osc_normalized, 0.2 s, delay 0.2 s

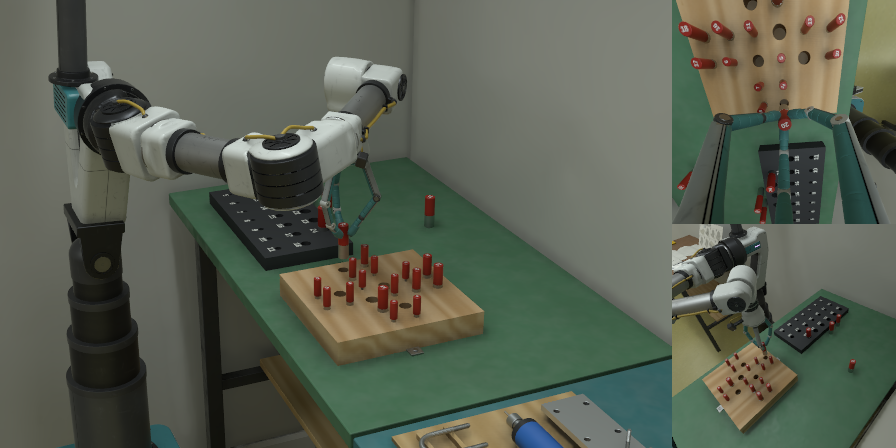R 416 -282 986, -2 1 -100, -82 57 2, 14, tips 0 -12 198, 11 6 199, -14 8 198. Base. Camera -356 -1986 1819, 37 84 -40, 91 -41 0

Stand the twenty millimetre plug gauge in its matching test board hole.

[0.000, 0.000, 0.000, 0.000, 0.000, 0.000, 1.00, 0.000, 0.000, 0.000, 0.000, 0.000, 0.000, 0.000, 0.000, 0.000, 0.000, 0.000, 0.000]
